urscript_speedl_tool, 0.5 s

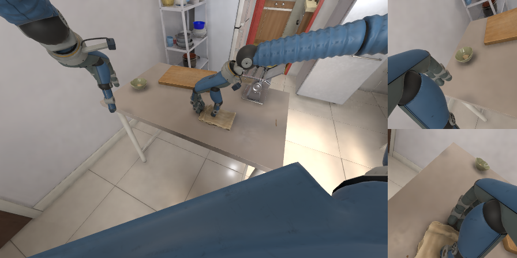R 61 493 571, 2 100 -1, -89 3 45, 55, tips 27 32 198, 37 114 200, 7 113 200, -22 114 194. L -346 356 520, 0 100 0, 32 0 -95, 154, tips 26 17 196, 37 -167 198, 7 -168 200, -22 -169 194. Camera 523, 0 75 67, 100 0 0

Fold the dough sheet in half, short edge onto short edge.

speedl(in_tool([-0.001, -0.001, -0.027, -0.03, 0.01, 0.00]), a=5) # right
rq_move(170) # right
set_thumb([-0.001, 0.012, 0.000]) # right
set_index([0.000, 0.000, 0.000]) # right
set_middle([0.000, 0.000, 0.000]) # right
set_ring([0.000, 0.000, 0.000]) # right
speedl(in_tool([0.000, 0.000, 0.000, 0.00, 0.00, 0.00]), a=5) # left
rq_move(0) # left
set_thumb([0.000, 0.000, 0.000]) # left
set_index([0.000, 0.000, 0.000]) # left
set_middle([0.000, 0.000, 0.000]) # left
set_ring([0.000, 0.000, 0.000]) # left
